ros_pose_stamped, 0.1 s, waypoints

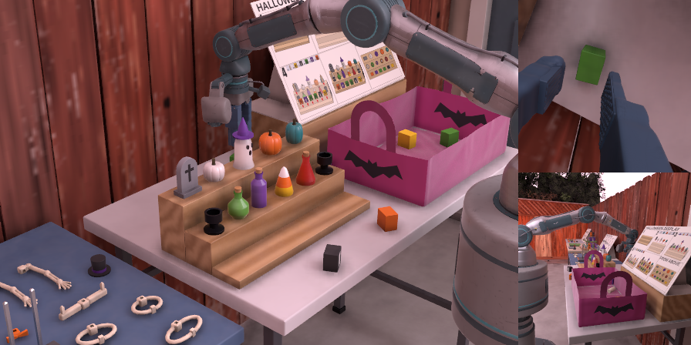R 775 17 89, 0 0 -100, -22 98 0, 40. Base. Camera -345 1408 861, 54 -72 -43, -80 -60 -1
pose: {position: {x: 0.7751, y: 0.0173, z: 0.0888}, orientation: {x: 0.109, y: -0.994, z: 0.000, w: 0.001}}
gripper: {position: 0.0396}
base: {forward: 0.0000, left: 0.0000, turn_left: 0.000}

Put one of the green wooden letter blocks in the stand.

pose: {position: {x: 0.7754, y: 0.0180, z: 0.0779}, orientation: {x: 0.107, y: -0.994, z: -0.002, w: 0.000}}
base: {forward: -0.0008, left: 0.0001, turn_left: 0.000}
